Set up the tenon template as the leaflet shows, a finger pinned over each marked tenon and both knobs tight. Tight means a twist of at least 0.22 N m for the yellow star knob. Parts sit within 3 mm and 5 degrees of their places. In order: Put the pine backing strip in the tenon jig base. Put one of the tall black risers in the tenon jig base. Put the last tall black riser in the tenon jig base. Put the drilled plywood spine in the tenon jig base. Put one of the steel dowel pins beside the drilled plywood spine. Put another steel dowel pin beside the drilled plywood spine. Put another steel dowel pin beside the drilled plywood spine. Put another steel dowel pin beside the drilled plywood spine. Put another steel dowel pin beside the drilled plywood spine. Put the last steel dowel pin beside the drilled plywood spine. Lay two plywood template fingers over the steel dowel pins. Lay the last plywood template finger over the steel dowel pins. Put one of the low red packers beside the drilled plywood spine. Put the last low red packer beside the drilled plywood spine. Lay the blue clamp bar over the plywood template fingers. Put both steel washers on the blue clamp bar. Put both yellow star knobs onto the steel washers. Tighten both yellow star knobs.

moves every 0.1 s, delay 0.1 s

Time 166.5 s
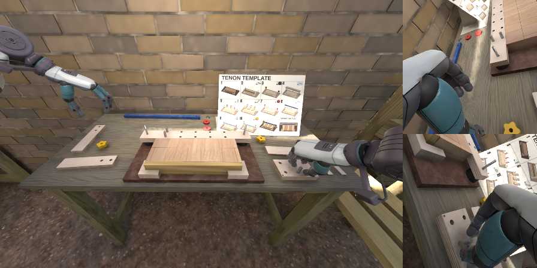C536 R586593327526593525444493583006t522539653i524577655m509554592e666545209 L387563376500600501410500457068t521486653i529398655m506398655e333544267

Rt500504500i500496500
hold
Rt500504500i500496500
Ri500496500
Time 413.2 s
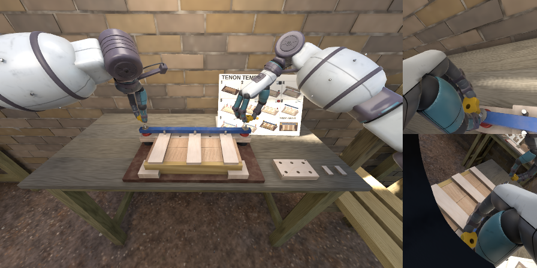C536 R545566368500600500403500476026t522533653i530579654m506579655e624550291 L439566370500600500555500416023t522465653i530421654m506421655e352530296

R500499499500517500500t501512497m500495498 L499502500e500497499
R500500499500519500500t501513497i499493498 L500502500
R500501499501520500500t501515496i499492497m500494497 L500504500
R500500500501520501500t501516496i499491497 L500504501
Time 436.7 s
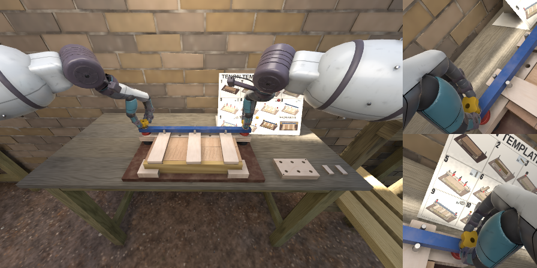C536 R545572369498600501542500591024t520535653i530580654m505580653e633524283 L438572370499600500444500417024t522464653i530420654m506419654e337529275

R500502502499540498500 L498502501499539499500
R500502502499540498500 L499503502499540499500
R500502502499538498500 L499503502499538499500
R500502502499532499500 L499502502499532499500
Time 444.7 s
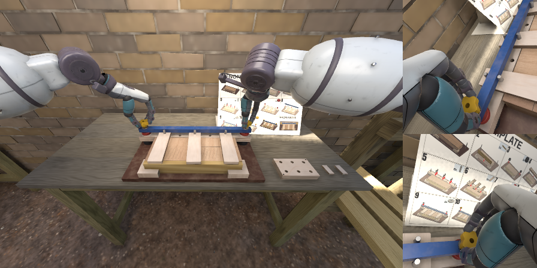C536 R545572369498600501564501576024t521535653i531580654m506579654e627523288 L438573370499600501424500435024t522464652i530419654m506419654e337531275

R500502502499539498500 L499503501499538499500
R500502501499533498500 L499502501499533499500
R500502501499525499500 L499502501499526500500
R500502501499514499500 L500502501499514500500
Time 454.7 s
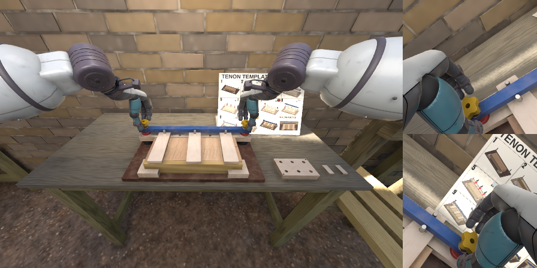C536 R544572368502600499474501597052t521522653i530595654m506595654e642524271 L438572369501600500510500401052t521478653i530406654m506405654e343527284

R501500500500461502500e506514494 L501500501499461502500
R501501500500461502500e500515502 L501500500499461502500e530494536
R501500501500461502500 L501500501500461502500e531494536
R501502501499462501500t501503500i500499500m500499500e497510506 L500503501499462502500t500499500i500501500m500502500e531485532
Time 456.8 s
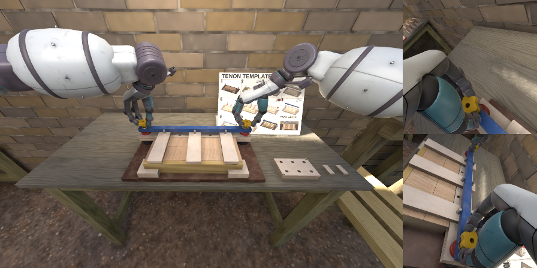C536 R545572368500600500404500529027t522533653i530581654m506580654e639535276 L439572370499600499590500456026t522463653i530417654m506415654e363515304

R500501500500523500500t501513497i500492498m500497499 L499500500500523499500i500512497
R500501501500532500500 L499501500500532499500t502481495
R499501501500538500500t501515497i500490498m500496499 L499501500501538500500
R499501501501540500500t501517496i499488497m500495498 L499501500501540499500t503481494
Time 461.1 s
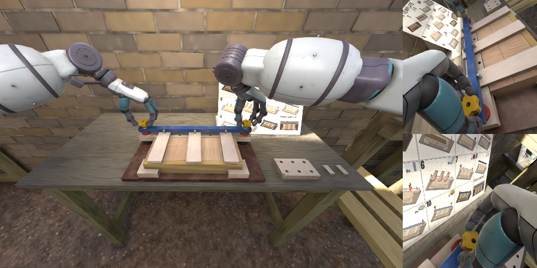C536 R545572369500600501594500534049t521523653i530592654m506593654e615522297 L437572370500600500402500481051t522476653i530405654m505406654e341533282

Rt500498500m500501500 Li500501500
Rm500498501
R500499500499493500500e503491496 L501500500500494500500
R499498499499485500500e510489491 L502499500500485500500
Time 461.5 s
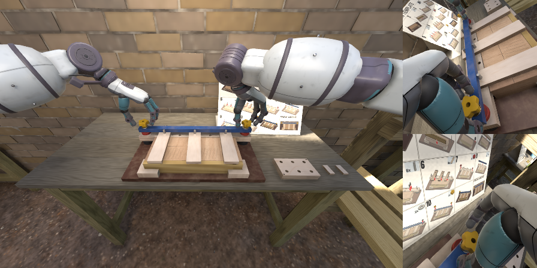C536 R545573369500600500593500537053t521521653i530594654m506595654e615522297 L437573370500600500402500478052t521478653i530406654m505405654e341533282

R499497498499474500500e519489484 L501498499500475500500
R500500498499466500500e527499479 L500500498500466500500
R501498500500461501500e532499473 L501498500501461500500
R501500499501459501500 L502500499501460500500
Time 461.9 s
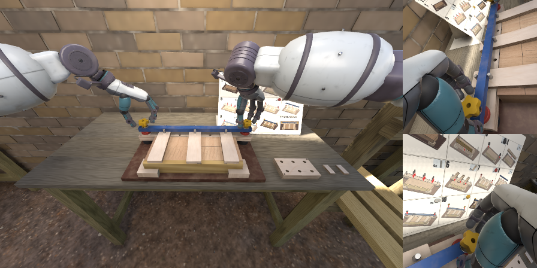C536 R545572369501600499568500573053t521521653i530594654m506594655e624519289 L438572369500600499421499438052t521478653i530406654m505405654e338531276

R500499499501459501500 L502499500501460500500
R500501499500459501500e532511470 L501502500500459500500
R500500500500458502500e530511470 L500500501501458500500
R501499500500457502500e527511471 L501500501501457501500
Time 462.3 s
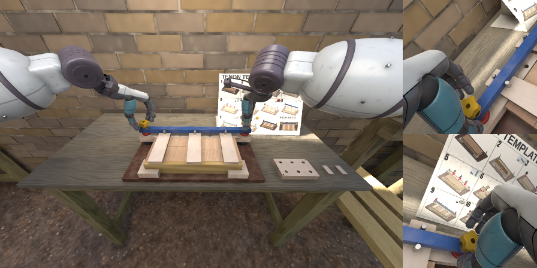C536 R544572369502600499516501599053t521521653i530594654m506594655e636522278 L438572370501600499469500405052t521478653i530406654m505405654e338530276

R501500499500457502500 L501500500500457502500e516496526
R501497500501457502500 L502497502501457502500e521491532
R502503499500458502500 L501503500500458501500e524495535
R502498501500460502500 L501500502500460501500e526491535
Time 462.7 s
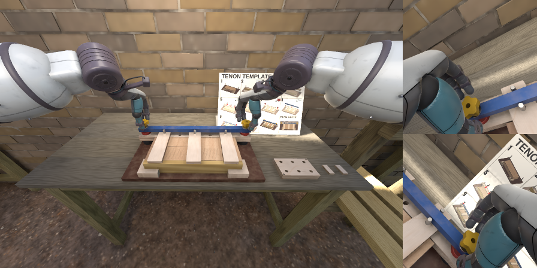C536 R545572368502600500456501590053t521521653i530594654m506594655e643527271 L438572370502600500529500404052t521478653i530406654m505406654e345528287

R501500501500461502500 L500501501499461502500e529492536
R501500501500461502500 L500500501499461502500e531491536
R501500501500462501500t500501501m500498500e497511506 L500501500499461502500t500499500i500501500e531482532
R500501500499465501500t500505501i499496501m500495500e489516516 L500502500499465502500t500495500i500504500m500504500e529474526
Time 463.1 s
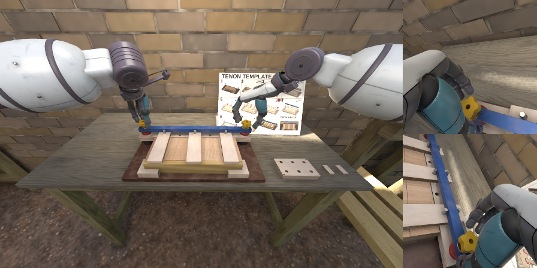C536 R545572368501600501415500553052t521521653i530594654m506594655e642531272 L438572370502600501575499434052t521478653i530406654m505406654e356523299

R500498501499470501500t500505500m500495500e486514518 L500499501499470502500i500504500e526470519
R500500500499481500500t500506500i500496500m500495500 L500499500499482502500i500504500m500504500e518478512
Rt500505500i500494500m500495500 L500500500499493502500t500497500i500504500m500504500e509490506
R499500499499499500500t500504500i500494500m500495500 L499500499499498501500t500497500i500504500m500504500
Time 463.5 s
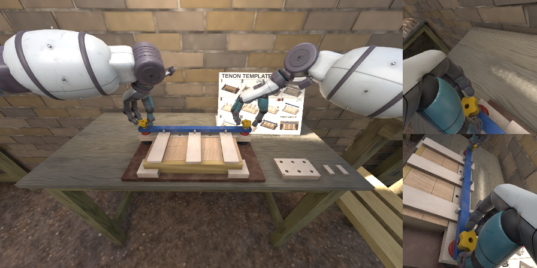C536 R545572368500600501404500527040t521528654i530589655m506588655e638535277 L438572370500600501591500458042t522473653i530411654m505410654e363515304

Rt500505500i500495500m500495500 Lt500497500i500504500m500504500
Rt500505500i500494500m500495500 Lt500497500i500504500m500504500
Rt500505500i500494500m500495500 Lt500497500i500504500m500504500
Rt500500499i500494500m500495500 Lt500497500i500504500m500504500
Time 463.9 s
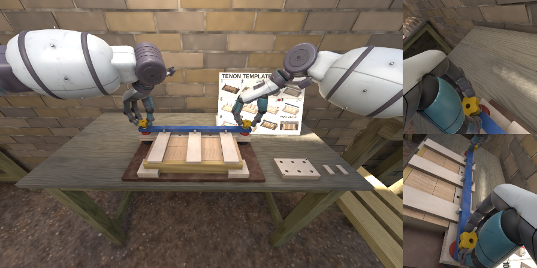C536 R545572368500600500404500527030t522532654i530583655m506581655e638536277 L438572370500600500591500458034t522470653i530416654m505415654e363515305

Ri500500499m500495500 Lt500496500i500504500m500500501
R500499501m500494499 Li500499500m500498500
R501499501t500506499i500495499m500499499 Lt499496500
R501499500t501514498i500489498m500499499 Lt500495499i500505499m500503499
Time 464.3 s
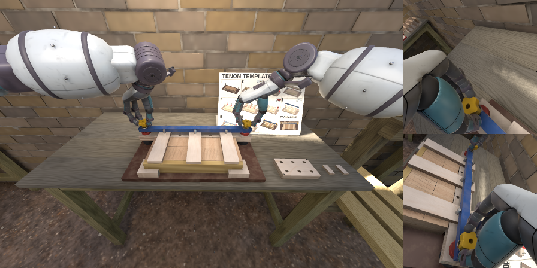C536 R545572368500600500404500527029t522531653i530582655m506577655e638535277 L438572370500600500591500458031t522467653i530416655m505415654e363515305

Rt501517496i500486497m500498498 Lt501488497i500511498m501506499
Rt501513497i499488497 Lt501484496i499513497m501508499
R500500500500503500500t501515497i499487497m501496499 L500500500500504500500t501488497i499509498m500505499
R500500500500511500500m501496499 L500500500500511500500t501487497i499510498m500505499
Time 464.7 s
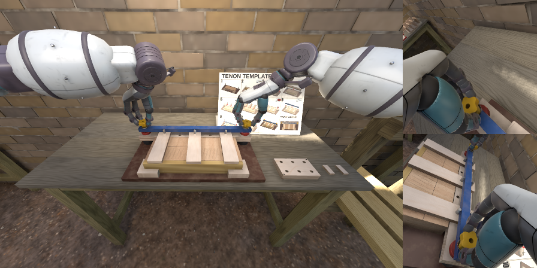C536 R545572368500600500404500529025t522533653i530580655m506577654e639535277 L438572370500600500590500456026t521465653i530419654m506418654e363515304

R500500500500521499500t501516496 L500501499500521500500
R500501500500531499500t502517496i499487496m500496498 L500501499500531499500t501486497
R499502500500537500500t502520495i499485495m500495498 L500501499500537499500t502483495i500511496m501506498
R499501500501539500500t502521494i499484495 L499501499500539499500t502481495i500513496
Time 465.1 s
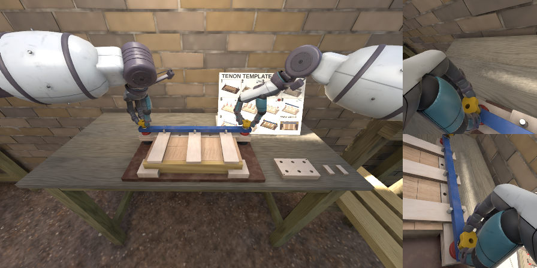C536 R545572368500600499423501564025t521533653i530580655m506577654e642532272 L439572370500600500566500425026t521465653i530420655m506418654e354518297

R499501500501540500500m500495498 L499502499500540499500t502480494i500514496m500507498
R499501500501540500500 L499501499500540499500
R499502501500540500500 L499501499500540499500i499513496
R499502501500540499500 L499502500500540499500
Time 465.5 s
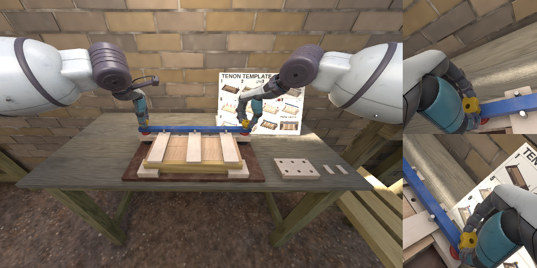C536 R545572369499600499469500595024t521534653i530579655m505577654e643527271 L438572370498600499516500401024t522464653i530420655m505419654e343524285

R499501501500540499500 L499502500500540498500
R499502501500540499500 L498502500500540498500
R499502501500540499500 L498501500500540498500
R499502501500540499500 L498502500499540498500
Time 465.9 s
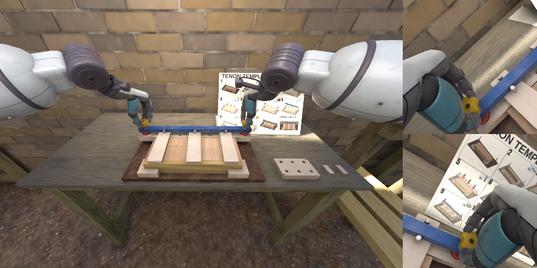C536 R545572369499600500526500597024t520534653i530579655m505577654e636525279 L438572370499600500459500409024t522464653i530420654m505420654e337529276

R499502501500540498500 L498502501499540499500
R499502502499540498500 L499502501499540499500
R499502502499540499500t504520495 L499502501499540499500
R499502501499539499500 L499502502499539499500
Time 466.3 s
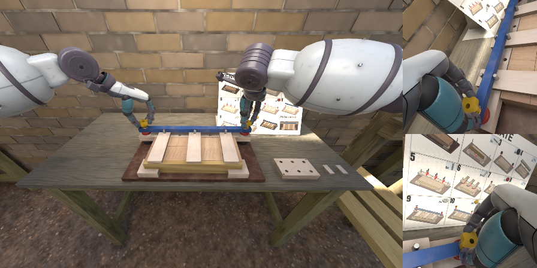C536 R545572369498600501574501567024t520534653i530578655m505577654e624525291 L438572370499600501416500445024t522464653i530419654m505420654e338531277

R499502501499534498500 L499502502499534499500
R499502501498526498500 L499502502499526499500
R499502501499515499500 L500502501499515500500
hold
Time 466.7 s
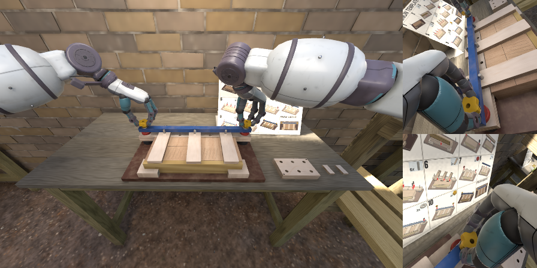C536 R545572369500600501594500535024t520534653i530578655m505578654e616523297 L438572370500600501402501480024t523464653i530419654m505420654e341533282

Rt505520494
hold
R500501501500500500500 Lt500481494
hold
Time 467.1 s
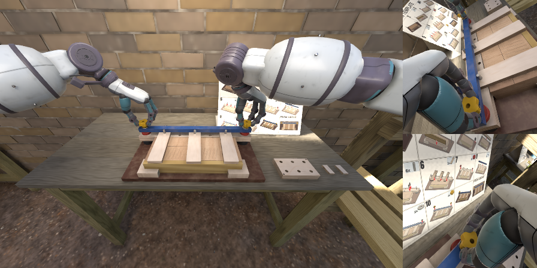C536 R545572369500600501594500535024t520534653i530578655m505578654e615523297 L438572370500600500402500480024t522464653i530420654m505420654e341533283

hold
hold
Rt505518495i499488496m501495498 Lt500484496i500512497m501504499
Rt502507498i499495498m500498499 Lt500493499i500505499m500502500
Rt500499500i500501500m500501500 Lt500501500i500499500m500499500
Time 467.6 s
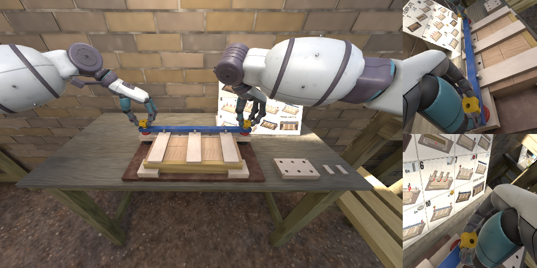C536 R545572369500600502594500534024t521534653i530578655m505577654e615523297 L438572370500600500402500480024t522464653i531420654m505420654e341533283

hold
Ri500501500
Rt501500500i500501500m500502500 Lt500500499i500499500m500499500
Rt501499500i500502500m500503500 Lt500502500i500497500m500497500
Rt501495500i500507500m500509500 Lt500506500i499493500m500492500
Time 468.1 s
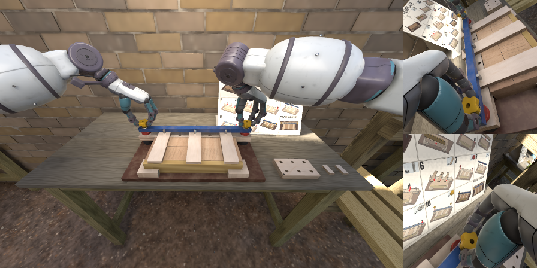C536 R545572369500600501594500534029t520531653i530581655m505580654e615523297 L438572370500600500402500480029t522467653i531417655m505418654e341533283

Rt501490500i500511500m501513500 Lt499511501i499489500m501488500
Rt501488500i500512500m501516500 Lt499511500i499489500m501490500
Rt500493500m501509500 Lt500507500i500494500
Rt500499500m500503500
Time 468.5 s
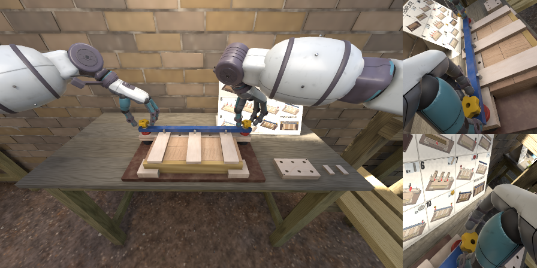C536 R545572369500600501594500535054t521520653i530594655m506596654e615523297 L438573370500600500402500480052t521478653i530405655m506406654e341533282

hold
R499500500499494500500e504492496 L500499500500494500500
R499500499499486500500m500499500e508488492 L500498500500486500500
R499499499499475500500e518492485 L500497499500475500500
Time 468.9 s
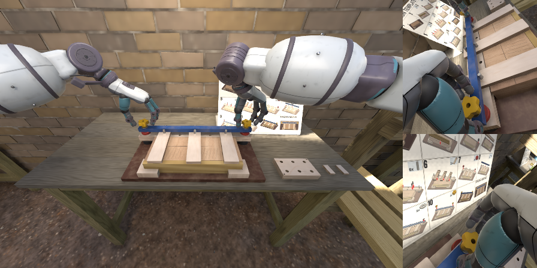C536 R545572369500600500590500543053t521521653i530595655m506595654e617519295 L438572369500600500404500472053t522479653i530405655m506406654e340532281

R500498499500466500500e526497479 L501497499501466500500
R501500499500461500500e532502474 L502499498501461500500
R501501499501459501500e534506471 L501501499500460500500
R500499500501459501500e533507470 L501499501501459499500
